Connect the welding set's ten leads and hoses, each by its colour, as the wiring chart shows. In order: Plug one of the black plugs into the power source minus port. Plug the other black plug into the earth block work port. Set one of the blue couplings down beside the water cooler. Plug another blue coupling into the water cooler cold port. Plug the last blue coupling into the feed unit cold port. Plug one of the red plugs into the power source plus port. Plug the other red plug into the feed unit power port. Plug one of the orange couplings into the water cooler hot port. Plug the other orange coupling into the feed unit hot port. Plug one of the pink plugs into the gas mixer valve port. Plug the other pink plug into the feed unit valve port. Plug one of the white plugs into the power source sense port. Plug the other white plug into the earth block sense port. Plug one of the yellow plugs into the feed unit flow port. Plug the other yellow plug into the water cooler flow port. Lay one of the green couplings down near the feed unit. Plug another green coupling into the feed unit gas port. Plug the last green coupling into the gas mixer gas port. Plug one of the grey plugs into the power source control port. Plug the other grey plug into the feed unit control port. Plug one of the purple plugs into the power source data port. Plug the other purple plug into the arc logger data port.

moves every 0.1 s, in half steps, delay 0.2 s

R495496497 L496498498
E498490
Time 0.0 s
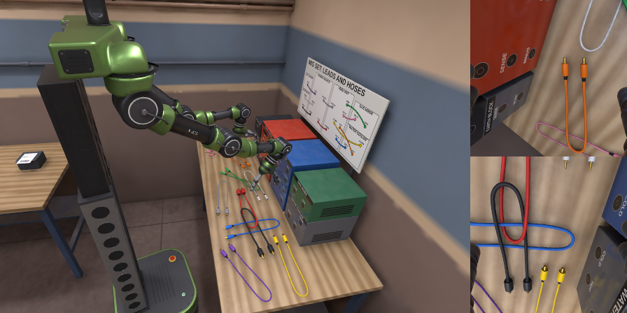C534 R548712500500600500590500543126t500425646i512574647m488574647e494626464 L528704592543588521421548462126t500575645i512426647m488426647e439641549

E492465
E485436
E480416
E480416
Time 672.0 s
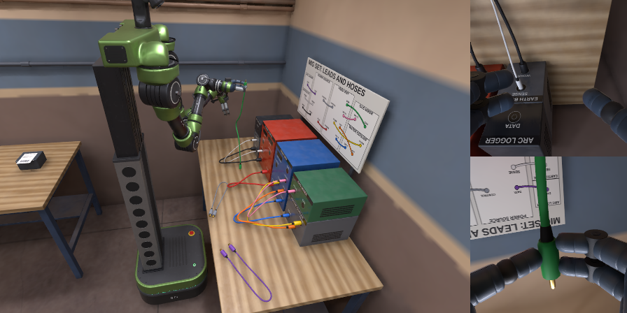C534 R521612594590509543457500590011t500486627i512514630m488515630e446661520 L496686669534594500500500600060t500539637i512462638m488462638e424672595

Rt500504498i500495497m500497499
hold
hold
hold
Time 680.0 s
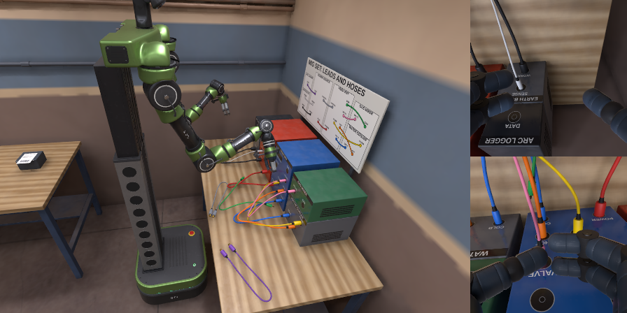C534 R555696513518598505479498598000t500492629i512508631m488508631e467667490 L496686669535594500500500600060t500539637i512462638m488462638e424673595

Rt500504497i500496498m500496498
R498500500t500503498i500497499m500497499
R492502504500496500500t500503499i500497499m500497499
R483506513500492500500
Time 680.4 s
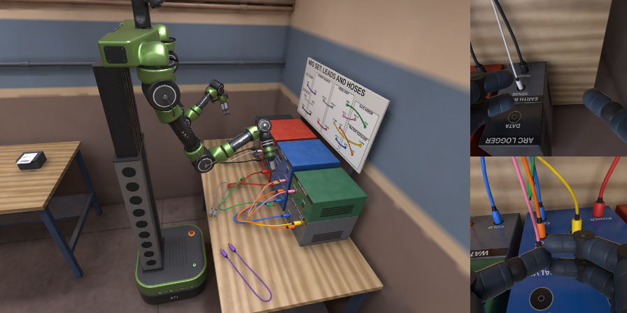C534 R555696513518598506479498598000t500495628i512504629m488505629e467667490 L496686669534594500500500600060t500539637i512462638m488462638e424672595

R473512525500484500500t500499500i500501500m500501500
R464520538500476500500t500495501i500506501m500505501
R454528550500468500500t500489502i500511501m500510501
R449534560498464500500t500493502i500507501m500506501
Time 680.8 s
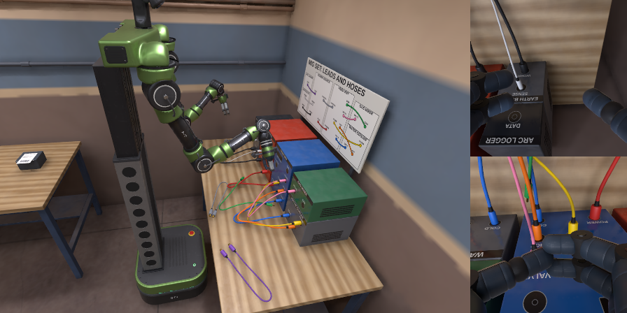C534 R552697516517598506474498596000t500494628i512504630m488505629e464668490 L496686669535594500500500600060t500539637i512462638m488462638e424673595

R445538564498462500500t500490501i500510501m500510501
R445542566498462500500t500495500i500505500m500505500
R445548568500460500500t500493500i500507500m500508500
R449554568500460500500m500504500
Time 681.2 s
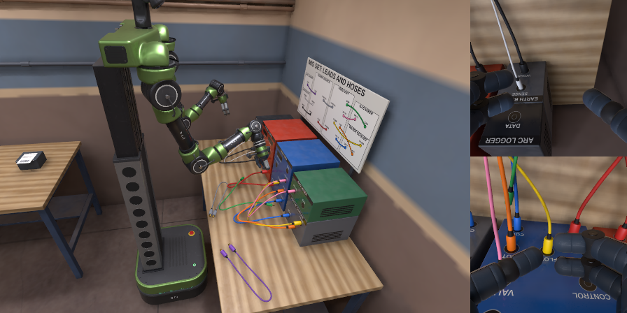C534 R544703525516598508456500590013t500484630i512514631m488514631e457670490 L496686669534594500500500600060t500539637i512462638m488462638e424672595

R451562568500462502500t500495500i500505500m500505500
R455568568500462502500t500496500i500504500m500504500
R457572570500462502500
R459574570500462502500t500498500i500502500m500503500
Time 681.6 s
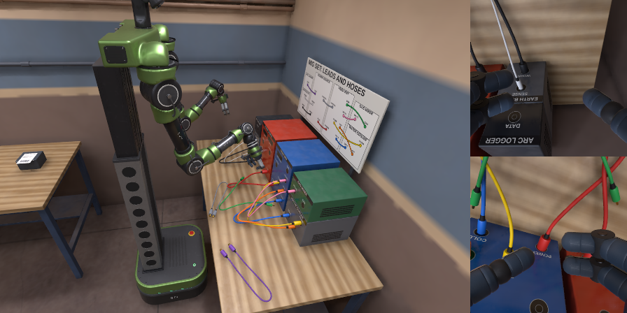C534 R536712537513599511437500578025t500478630i512520631m488520631e452671490 L496686669534594500500500600060t500539637i512462638m488462638e424672595

R459574568500464500500
R461574568500464500500t500498500i500502500m500502500
R461574568500464500500
R463570568500464502500i500502500
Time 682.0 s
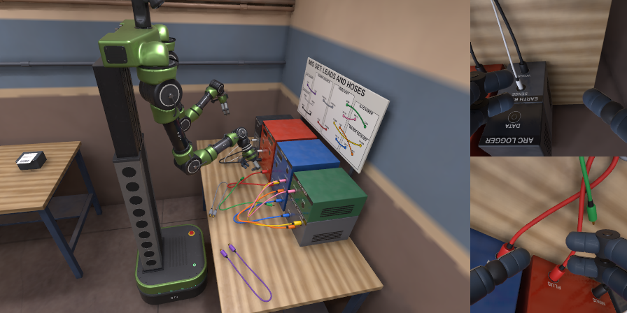C534 R530724548510599512423500563030t500476630i512523631m488523631e450671491 L496686669534594500500500600060t500539637i512462638m488462638e424672595

R465566562500466502500m500501500
R468556553500472500500
R476542539500478500500
R483528527500486500500
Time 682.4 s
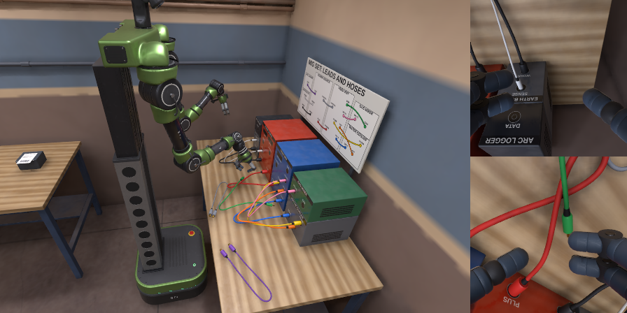C534 R524735559506599513412500547033t500474630i512524631m488524631e450671494 L496686669534594500500500600060t500539637i512462638m488462638e424672595

R491516512500492500500
hold
hold
hold
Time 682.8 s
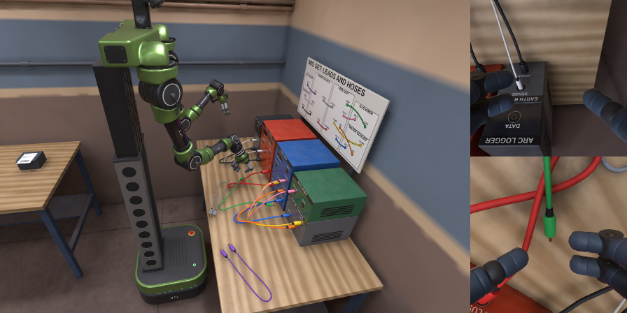C534 R522740563505599513408500540033t500474630i512525631m488525631e451670496 L496686669534594500500500600060t500539637i512462638m488462638e424672595

R498498498
hold
Rt500499501i500501501m500501501
Rt500491508i500508508m500508508
Rt500474516i500525516m500525516
Rt500463515i500537515m500537515
Rt500463509i500540508m500540508
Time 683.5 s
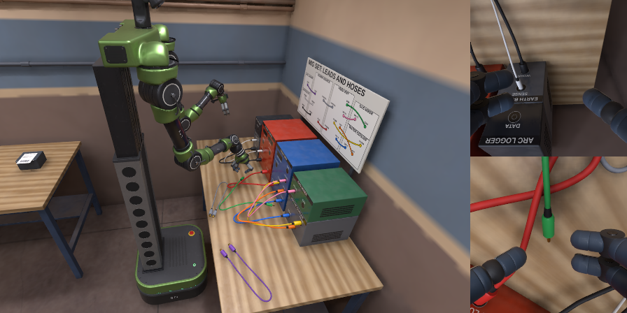C534 R522740564505599513408500540050t500466638i512533639m488533639e451670495 L496686669534594500500500600060t500539637i512462638m488462638e424672595

hold
Rt500488500i500514499m500514499
Rt500493499
hold
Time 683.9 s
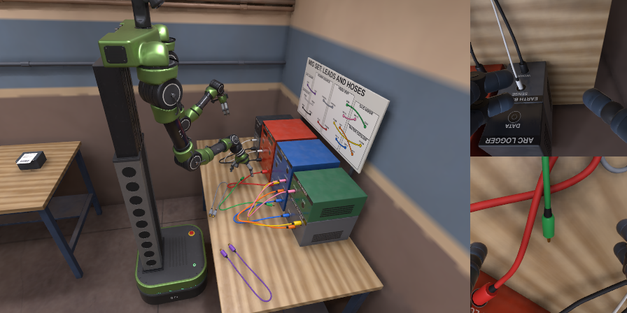C534 R522740564505599513408500540126t500429647i512573647m488573647e451670495 L496686669534594500500500600060t500539637i512462638m488462638e424672595

Rt500499499i500499500m500499500
R500500500t500505501i500496501m500496501
R500502504498500500500t500504500i500495500m500495500
R502504508496502502500t500504500m500496500
R503506512494502502500t500508499i500492499m500492499
R505508516492504502500t500510499i500490499m500490499
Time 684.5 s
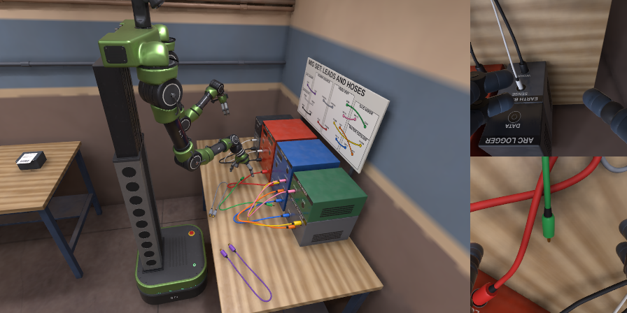C534 R522740564505599513408500540123t500430646i512569647m488569647e451670497 L496686669534594500500500600060t500539637i512462638m488462638e424672595

R505510520492504504500t500510499i500489499m500489499
R507512522492504504500t500511500i500489500m500489500
R507512522492504504500t500512500i500488500m500488500
R507512522490504504500t500512500i500487500m500487500
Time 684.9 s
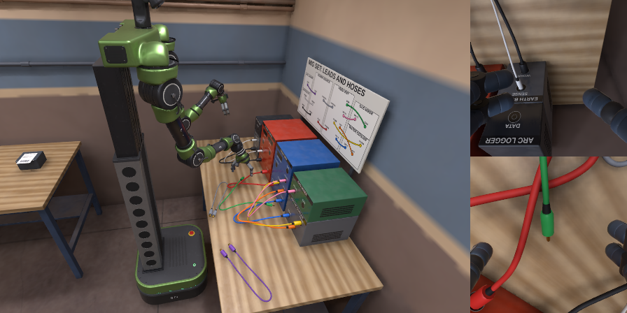C534 R523742567504600508409500542101t500440645i512558646m488558646e455667502 L496686669534594500500500600060t500539637i512462638m488462638e424672595

R507512522490504504500t500511500i500488500m500488500
R507512522490504504500t500512500i500488500m500488500
R507512520490504504500t500512500i500488500m500488500
R507510518492504504500t500512500i500488500m500488500
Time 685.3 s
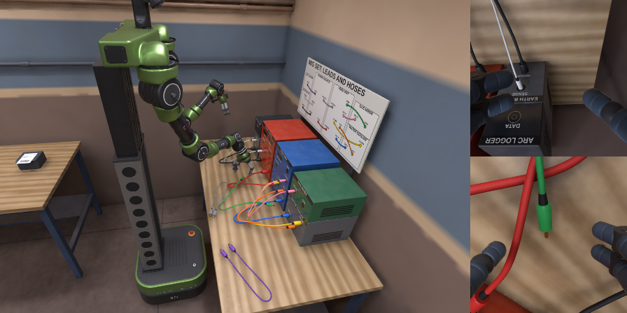C534 R524744571501600503410500544074t500454646i512544646m488544646e460663510 L496686669534594500500500600060t500539637i512462638m488462638e424672595

R505508516494502502500t500512500i500488500m500488500
R503504512496502502500t500512500i500488500m500488500
R500502508t500502500i500498500m500498500
Rt500501500i500499500m500499500
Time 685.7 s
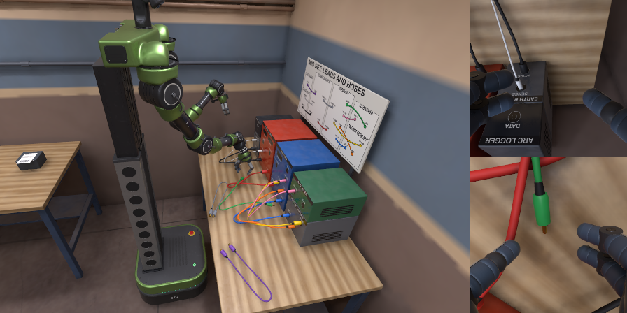C534 R525746574499600498411500545046t500468646i512531647m488531647e464658517 L496686669534594500500500600060t500539637i512462638m488462638e424673595

R498500500498500500500t500501500i500499500m500499500
Rt500506499i500496500m500496500
Rt500505500i500495500m500495500
Rt500503500i500498500m500498500
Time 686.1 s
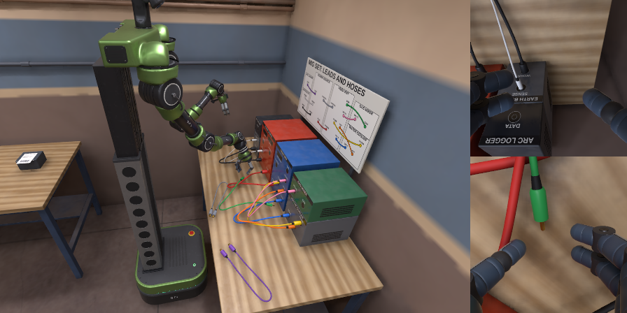C534 R525747575499600497411500546039t500471646i512528647m488528647e465657519 L496686669534594500500500600060t500539637i512462638m488462638e424673595

hold
Rt500502500i500498500m500498500
Rt500501500i500499500m500499500
R500498498
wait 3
Ri500499500m500499500
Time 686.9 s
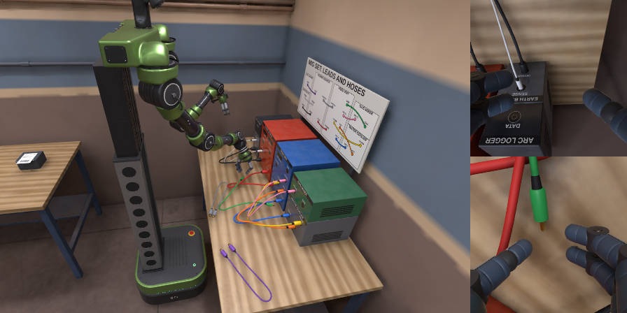C534 R525747575499600497411500546030t500476645i512523646m488523646e465657519 L496686669534594500500500600060t500539637i512462638m488462638e424673595

R498502496
R498504494
R498508492
R498510490t500501500
R498510490
R498510490m500499500
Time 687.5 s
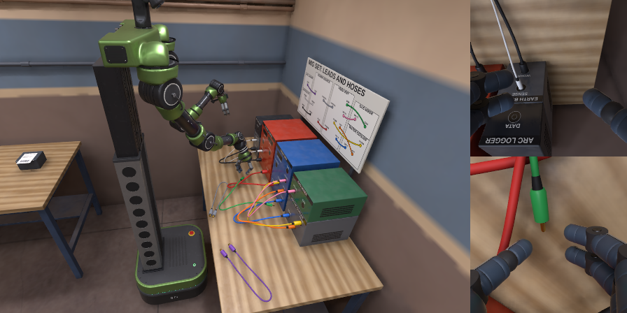C534 R525748574499600497411500546029t500476645i512522646m488522646e465657519 L496686669534594500500500600060t500539637i512462638m488462638e424673595

R498510492i500499500
R498510492
R498510492
R498510492t500501500
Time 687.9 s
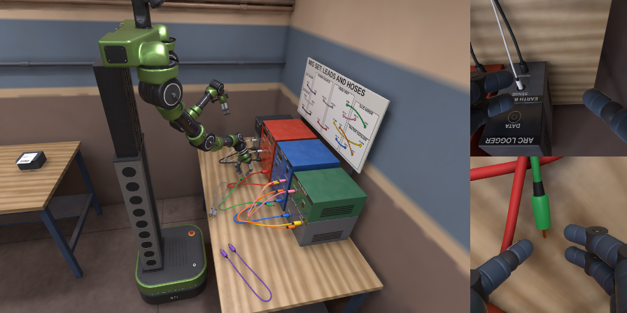C534 R525750573499600497411500546028t500477645i512522646m488522646e465657519 L496686669534594500500500600060t500539637i512462638m488462638e424673595

R496510492500502500500
R496508492
R496508490
R495510488
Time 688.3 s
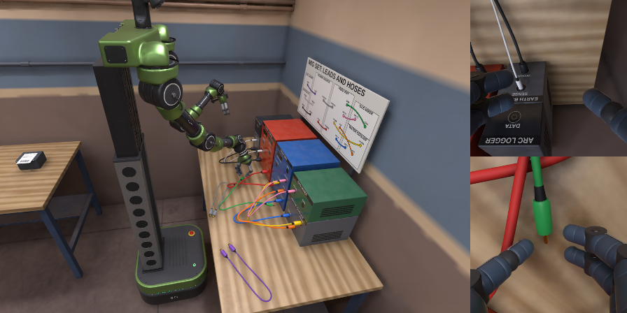C534 R525752572499600497411500546027t500478645i512522646m488522646e466656519 L496686669534594500500500600060t500539637i512462638m488462638e424672595

R493510488
R493510488
R493510488
R493510488
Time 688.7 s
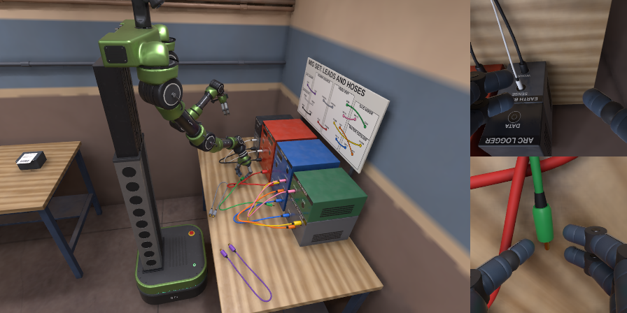C534 R525753571499600497411500546026t500478645i512522646m488522646e465657518 L496686669534594500500500600060t500539637i512462638m488462638e424672595

R493508488
R491506486t500499500
R491504486
R491502484
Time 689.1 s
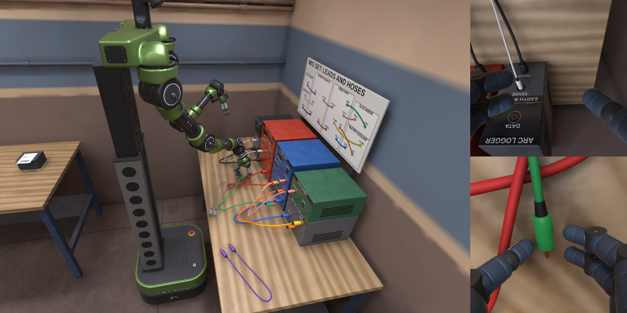C534 R524755570499600497411500546026t500478645i512522646m488522646e465658517 L496686669534594500500500600060t500539637i512462638m488462638e424672595

R493500486
R493500484
R493502484
R493502486
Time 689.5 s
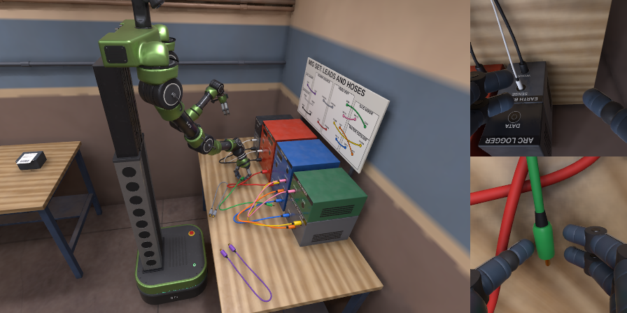C534 R523755568499600497411500546027t500478645i512522646m488522646e463660515 L496686669534594500500500600060t500539637i512462638m488462638e424673595

hold
hold
R496500494t500500501
hold
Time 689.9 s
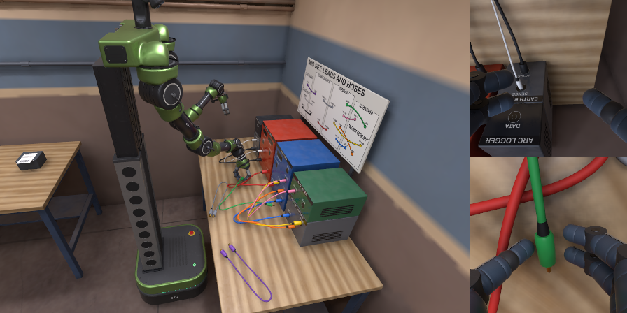C534 R522756567499600497411500546027t500478645i512522646m488522646e462661513 L496686669534594500500500600060t500539637i512462638m488462638e424672595

hold
hold
Rt500506500i500496500m500496500
hold
Rt500506499i500496500m500495500
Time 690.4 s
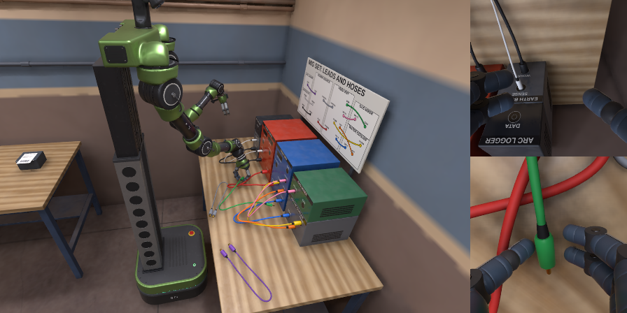C534 R522756566499600497411500546026t500478646i512522646m488522646e462661513 L496686669534594500500500600060t500539637i512462638m488462638e424672595

Rt500506499i500495500m500495500
Rt500506499m500495500
Rt500505500i500496500m500495500
Rt500504500i500495500m500495500
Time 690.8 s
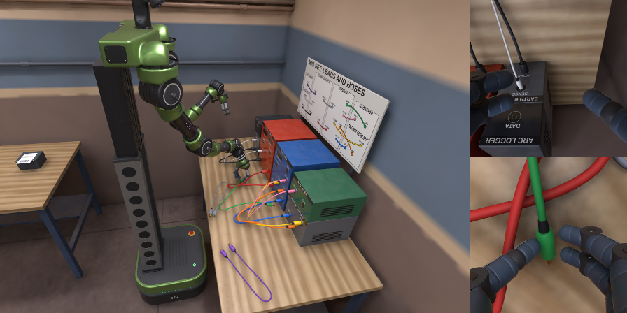C534 R522756566499600497411500546014t500486645i512516646m488516646e462661513 L496686669534594500500500600060t500539637i512462638m488462638e424673595

Rt500504500m500495500
Rt500499500i500499500m500495500
Rt500499500i500501500m500495500
Rt500504499i500496499m500497499
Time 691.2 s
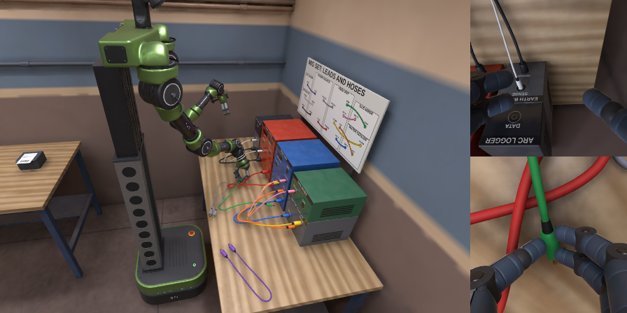C534 R522756566499600497411500546006t500490646i512513647m488511647e462661513 L496686669534594500500500600060t500539637i512462638m488462638e424672595

Rt500507498i500494498m500496498
R500500498
hold
Rt500504498
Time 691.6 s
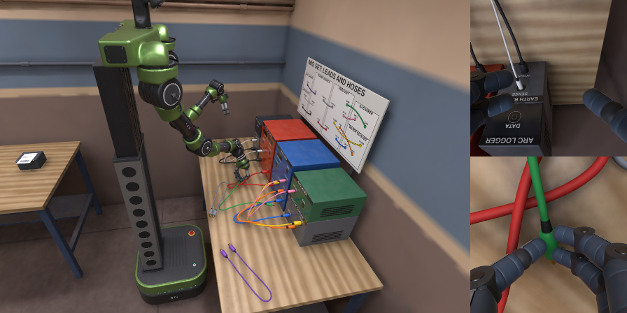C534 R522756566499600497411500546002t500491645i512511646m488509647e462661513 L496686669534594500500500600060t500539637i512462638m488462638e424672595

hold
hold
hold
Rt500500499i500499499m500499499
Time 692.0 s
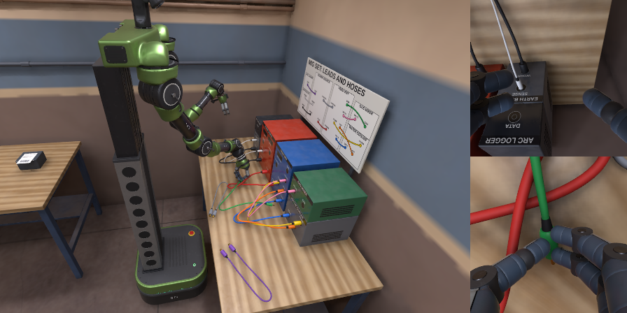C534 R522756566499600497411500546000t500493644i512510646m488509646e462661513 L496686669534594500500500600060t500539637i512462638m488462638e424672595

Rt500492501i500505500m500506500
Rt500486501i500510500m500511500
Rt500485502i500511501m500512501
Rt500486502
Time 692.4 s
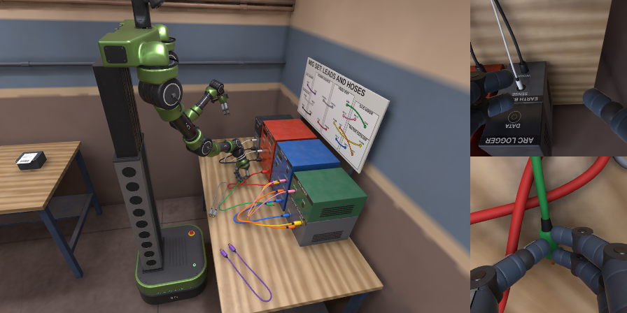C534 R522756566499600497411500546004t500491644i512512646m488511646e462661513 L496686669534594500500500600060t500539637i512462638m488462638e424673595

Rt500489501i500503501
hold
Rt500494500
hold
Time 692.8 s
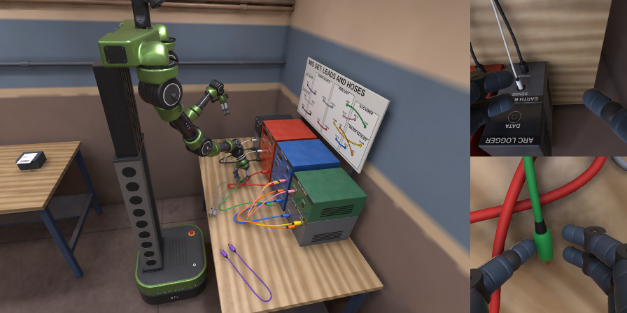C534 R522756566499600497412500547026t500477645i512521647m488521647e462661513 L496686669535594500500500600060t500539637i512462638m488462638e424672595

hold
Rt500497501
Rt500498501
hold
Rt500499501
Rt500499501
Rt500499501
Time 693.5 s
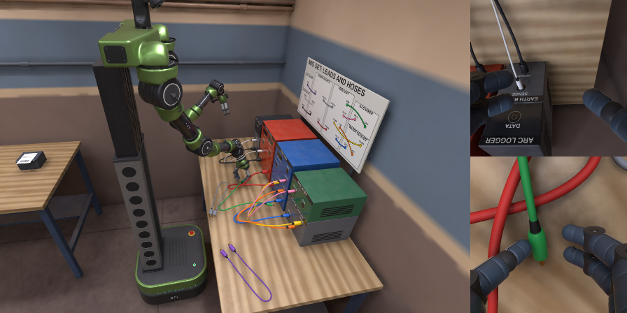C534 R522756566499600497412500547028t500476645i512521647m488521647e462661513 L496686669535594500500500600060t500539637i512462638m488462638e424672595

Rt500499501
Rt500499501
Rt500499500
Rt500499500
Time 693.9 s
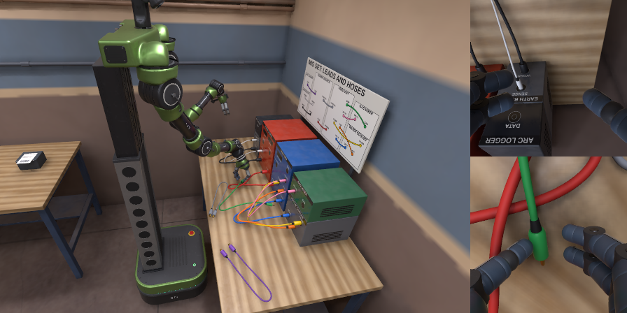C534 R522756566499600497412500547027t500477646i512521647m488521647e462661513 L496686669534594500500500600060t500539637i512462638m488462638e424672595

Rt500499500
Rt500499500
hold
hold
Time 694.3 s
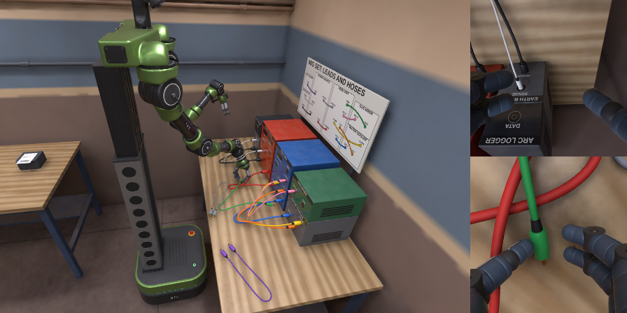C534 R522756566499600497412500547026t500478646i512521647m488521647e462661513 L496686669534594500500500600060t500539637i512462638m488462638e424672595

R504498498
R506500498
R508502496
R506504498t500498500
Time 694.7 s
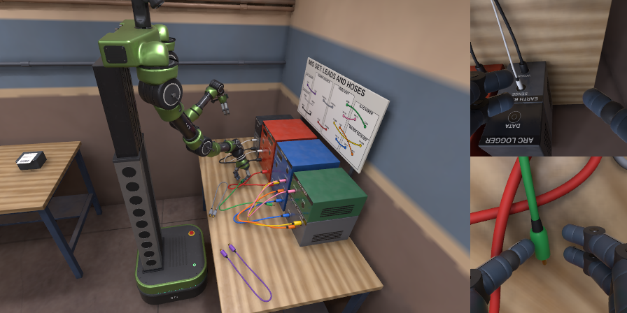C534 R522756566499600497412500547025t500479645i512521647m488521647e462661513 L496686669535594500500500600060t500539637i512462638m488462638e424672595

R504504498
R504504498
R502504498t500496501
R502504500
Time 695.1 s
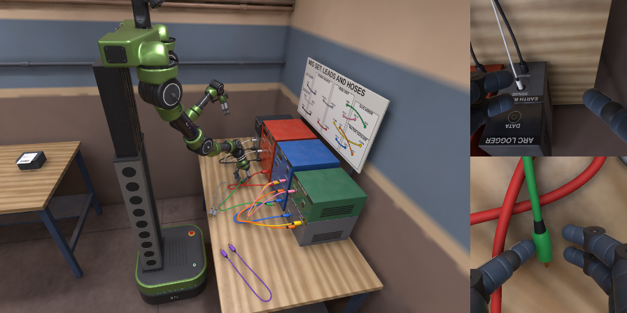C534 R523757566499600497412500547024t500479645i512521647m488521647e463660514 L496686669535594500500500600060t500539637i512462638m488462638e424672595

R502504500
R502504500t500496501
R502504498
R502504498
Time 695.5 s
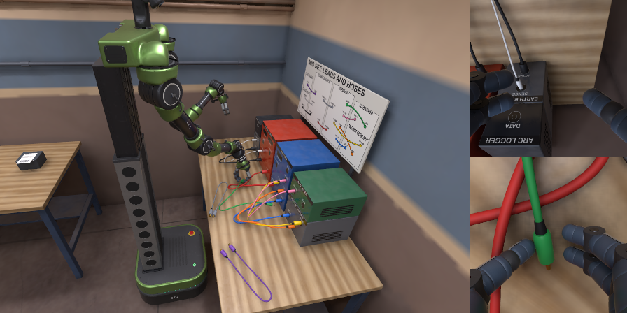C534 R523758566499600497412500547025t500478645i512521647m488521647e464660515 L496686669535594500500500600060t500539637i512462638m488462638e424672595

hold
R502502498
R502502498
R502504498
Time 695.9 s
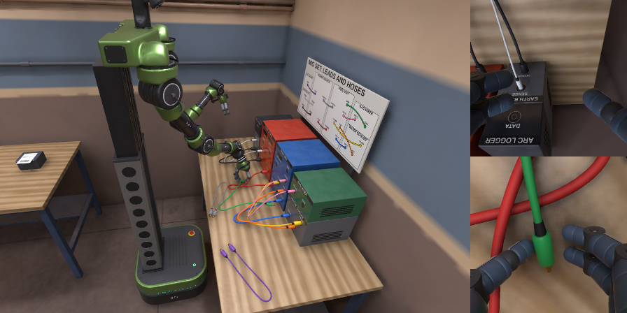C534 R523759566499600497412500547026t500478646i512521647m488521647e464659515 L496686669535594500500500600060t500539637i512462638m488462638e424672595

hold
R500502498
R500504498
hold
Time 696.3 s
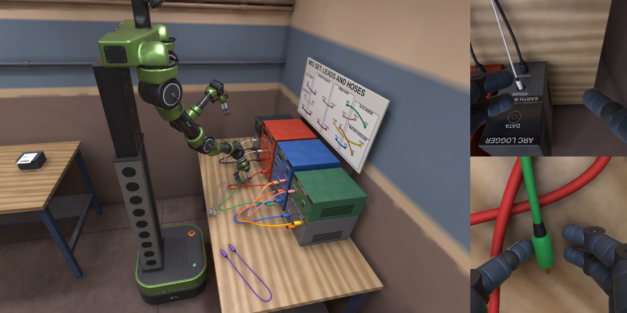C534 R523759566499600497412500547026t500478646i512521647m488521646e464659516 L496686669535594500500500600060t500539637i512462638m488462638e424672595

R500498498
hold
hold
hold
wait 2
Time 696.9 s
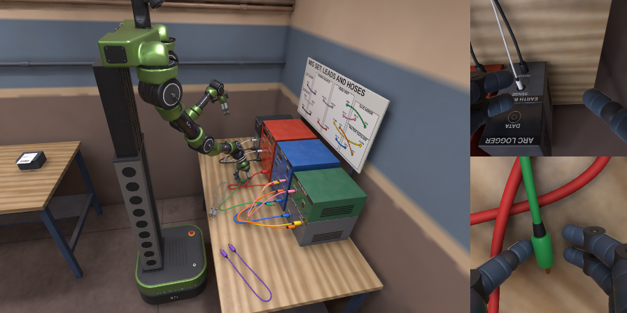C534 R523759566499600497412500547026t500477646i512521647m488521646e464659516 L496686669534594500500500600060t500539637i512462638m488462638e424672595

hold
Rt500498500
hold
Rt500501500i500498500m500499500
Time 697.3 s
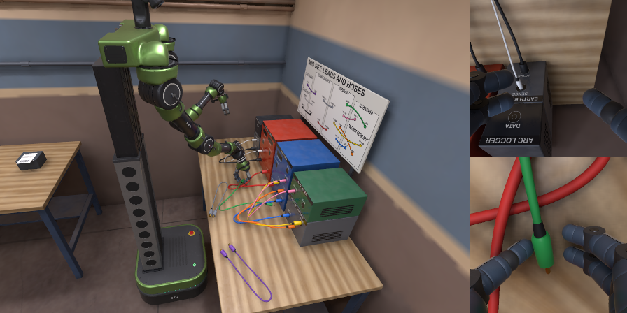C534 R523759566499600497412500547026t500477646i512521647m488521647e464659516 L496686669535594500500500600060t500539637i512462638m488462638e424672595

R500500496502496500500t500505499i500496499m500496499
R500498494502494500500t500508498i500493498m500493498
Rt500512496i500490497m500490497
R498500494t500499501i500499500m500500501
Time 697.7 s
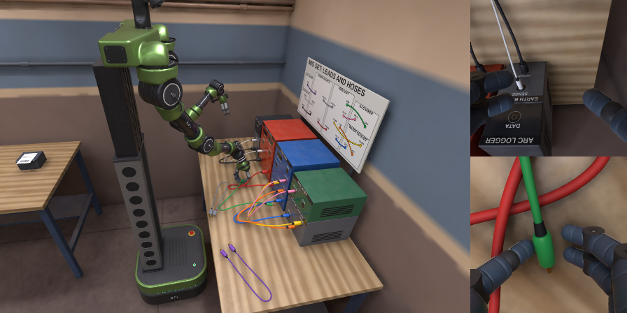C534 R523759566499600497411500546021t500481645i512519647m488519646e464660515 L496686669534594500500500600060t500539637i512462638m488462638e424672595

Rt500496502i500502501
Rt500501500i500499500m500498500
Rt500508497i500494498m500493497
Rt500512496i500491497m500490497
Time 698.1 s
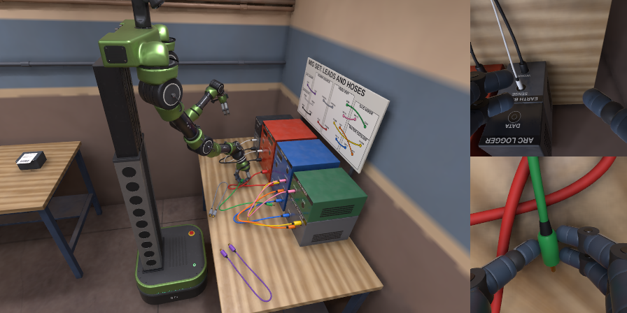C534 R523759565499600497410500544017t500483645i512516646m488518647e463660514 L496686669534594500500500600060t500539637i512462638m488462638e424672595

hold
hold
Ri500492497m500492497
hold
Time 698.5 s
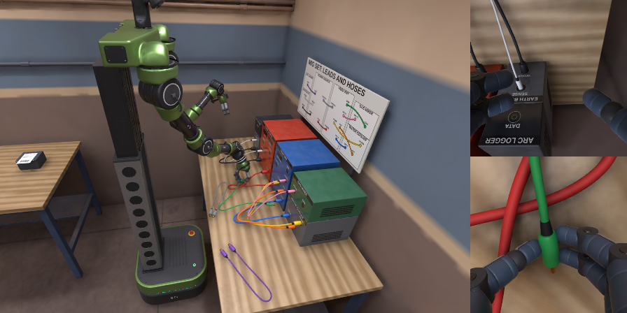C534 R523759565499600497410500544012t500486644i512514646m488515646e463660514 L496686669534594500500500600060t500539637i512462638m488462638e424672595

hold
hold
hold
R498492496502500500500
